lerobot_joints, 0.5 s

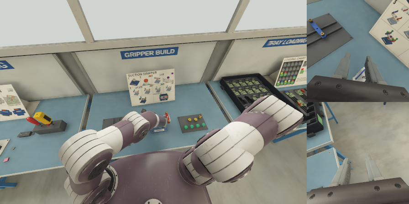R joints 68 -5 72 109 -142 38 -4, 105 -523 198, -14 -65 -75, -98 21 0, 39. L joints -49 25 81 42 114 -53 142, 441 -3 148, 58 45 -68, 64 -77 4, 38. Torso joints 901. Base. Camera 14 -14 889, 60 -9 -80, -15 -99 0
{"right_j1.pos": 67.7, "right_j2.pos": -4.5, "right_j3.pos": 71.7, "right_j4.pos": 108.5, "right_j5.pos": -142.3, "right_j6.pos": 38.4, "right_j7.pos": -4.1, "right_grip.pos": 41, "left_j1.pos": -49.3, "left_j2.pos": 25.3, "left_j3.pos": 80.8, "left_j4.pos": 42.1, "left_j5.pos": 113.6, "left_j6.pos": -53.4, "left_j7.pos": 142.3, "left_grip.pos": 40, "t1.pos": 901.5, "forward.pos": 0.0, "left.pos": 0.0, "turn_left.pos": 0.0}

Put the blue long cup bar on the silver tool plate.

{"right_j1.pos": 67.7, "right_j2.pos": -4.5, "right_j3.pos": 71.6, "right_j4.pos": 108.5, "right_j5.pos": -142.2, "right_j6.pos": 38.4, "right_j7.pos": -4.1, "right_grip.pos": 41, "left_j1.pos": -36.6, "left_j2.pos": 25.5, "left_j3.pos": 80.9, "left_j4.pos": 44.0, "left_j5.pos": 120.9, "left_j6.pos": -54.7, "left_j7.pos": 146.0, "left_grip.pos": 40, "t1.pos": 901.4, "forward.pos": -0.1, "left.pos": 0.0, "turn_left.pos": 0.0}
